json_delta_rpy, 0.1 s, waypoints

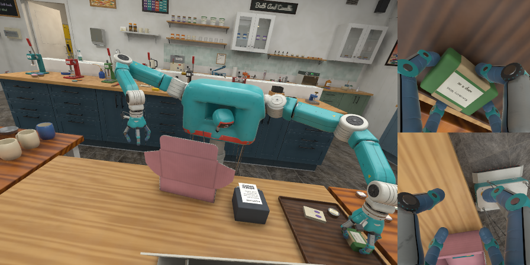R 310 -369 956, 0 0 -100, -59 81 1, 66, tips 0 -40 123, 39 0 123, 0 40 123, -40 0 123. L 441 593 825, 0 0 -100, 1 -100 0, 51, tips 0 28 122, 46 0 123, 0 -36 123, -42 0 123. Base. Camera 1019 99 1387, -89 -20 -41, -26 96 9

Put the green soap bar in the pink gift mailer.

{"right": {"position": {"x": -0.1, "y": -0.1, "z": -0.1}, "rotation": {"roll": 0.0, "pitch": -0.2, "yaw": 0.0}, "thumb": {"thumb_x": 0.0, "thumb_y": 0.4, "thumb_z": 0.0}, "index": {"index_x": -0.5, "index_y": 0.0, "index_z": -0.1}, "middle": {"middle_x": 0.0, "middle_y": -0.7, "middle_z": 0.0}, "ring": {"ring_x": 0.6, "ring_y": 0.0, "ring_z": 0.0}}, "left": {"position": {"x": 0.0, "y": 0.0, "z": 2.0}, "grip": 0.29, "thumb": {"thumb_x": 0.0, "thumb_y": -8.3, "thumb_z": -3.0}, "index": {"index_x": -18.8, "index_y": 0.0, "index_z": -2.9}, "middle": {"middle_x": 0.0, "middle_y": 17.4, "middle_z": -4.8}, "ring": {"ring_x": 18.9, "ring_y": 0.0, "ring_z": -3.7}}, "base": {"forward": -1.1, "left": 0.0, "turn_left": 0.0}}
